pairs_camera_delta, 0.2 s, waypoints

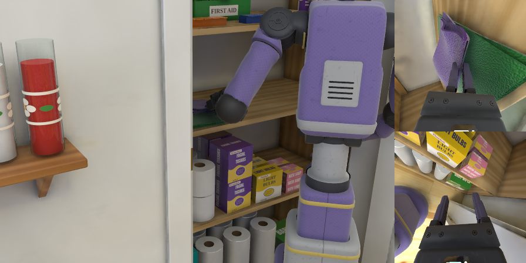R 408 105 1542, -28 48 83, 41 -72 56, 46. L 42 -79 1497, -46 21 86, 27 96 -10, 9. Camera 1357, 0 -94 -34

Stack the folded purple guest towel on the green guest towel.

R: position x=+0 y=+0 z=+0 rotation rx=+0.0 ry=+0.0 rz=+0.1 | L: position x=+0 y=+0 z=+0 rotation rx=-0.4 ry=+0.1 rz=-0.3 grip=-3
